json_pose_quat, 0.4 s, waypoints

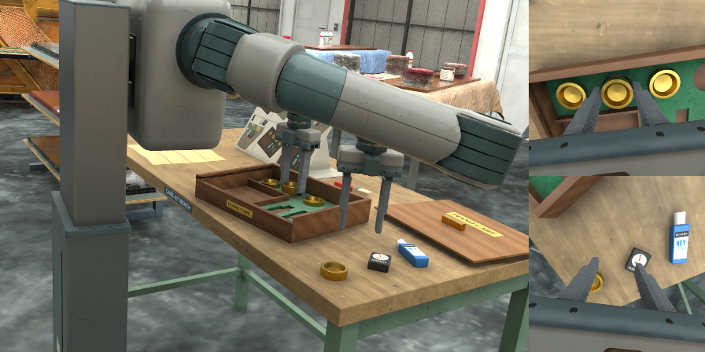R 403 -229 88, 0 0 -100, 88 -47 0, 65. L 460 176 44, 0 0 -100, 28 -96 0, 55. Base. Camera -323 -1192 526, 43 86 -28, 90 -43 9
{"right": {"position": [0.403, -0.229, 0.088], "rotation": [0.001, -0.858, -0.514, -0.002], "gripper": 0.065}, "left": {"position": [0.460, 0.176, 0.044], "rotation": [0.002, 0.990, 0.143, -0.001], "gripper": 0.055}, "base": [0.000, 0.000, 0.000]}

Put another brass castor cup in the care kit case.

{"left": {"position": [0.462, 0.176, 0.033], "gripper": 0.053}}
